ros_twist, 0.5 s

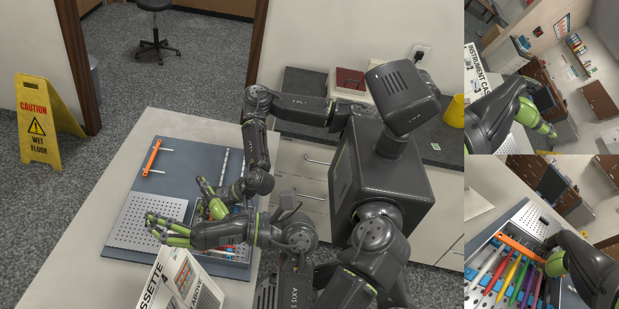R 437 55 947, 9 0 -100, 100 2 9, 9, tips 16 34 124, 24 58 126, 7 58 126, -10 43 56, -22 42 51. L 470 303 1334, 83 -56 3, -56 -82 10, 96, tips 15 12 123, 21 -106 124, 4 -106 125, -13 -107 122, -28 -104 102. Base. Camera 355 696 1839, 5 -72 -69, -98 -15 9

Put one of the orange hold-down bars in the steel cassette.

right_twist: {linear: {x: 0.001, y: 0.001, z: -0.026}, angular: {x: 0.02, y: 0.10, z: 0.00}}
right_gripper: {position: 0.000}
right_thumb: {thumb_x: 0.000, thumb_y: 0.000, thumb_z: 0.000}
right_index: {index_x: 0.000, index_y: 0.000, index_z: 0.000}
right_middle: {middle_x: 0.000, middle_y: 0.000, middle_z: 0.000}
right_ring: {ring_x: 0.000, ring_y: 0.000, ring_z: 0.000}
right_little: {little_x: 0.000, little_y: 0.000, little_z: 0.000}
left_twist: {linear: {x: 0.000, y: -0.001, z: 0.000}, angular: {x: 0.00, y: 0.00, z: 0.00}}
left_gripper: {position: 0.096}
left_thumb: {thumb_x: 0.000, thumb_y: 0.000, thumb_z: 0.000}
left_index: {index_x: 0.000, index_y: 0.000, index_z: 0.000}
left_middle: {middle_x: 0.000, middle_y: 0.000, middle_z: 0.000}
left_ring: {ring_x: 0.000, ring_y: 0.000, ring_z: 0.000}
left_little: {little_x: 0.000, little_y: 0.000, little_z: 0.000}
cmd_vel: {linear: {x: 0.000, y: 0.000}, angular: {z: 0.000}}
